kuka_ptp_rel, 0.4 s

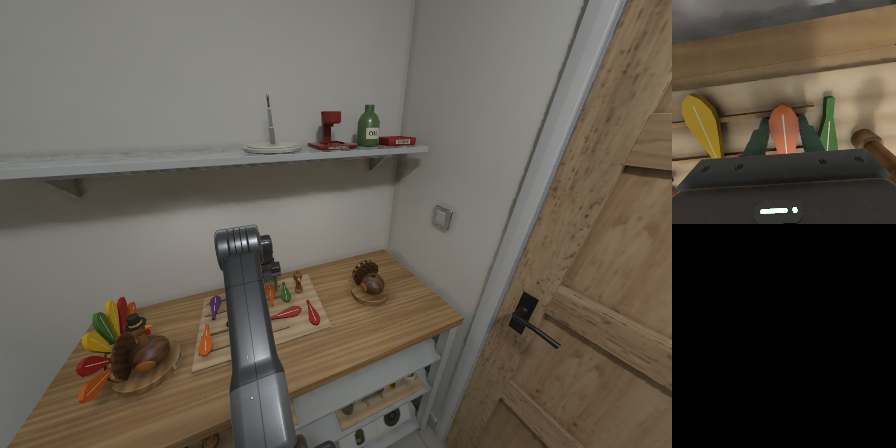R joints -1 67 45 0 68 3, 756 -54 886, 0 0 -100, -4 -100 0, 41. Torso joints 494. Base. Camera -81 -34 1569, 84 -34 -42, -37 -93 0

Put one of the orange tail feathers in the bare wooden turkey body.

PTP_REL {A1 -0.04, A2 -0.62, A3 -0.18, A4 0.00, A5 0.86, A6 0.04}
GRIP(35.8)
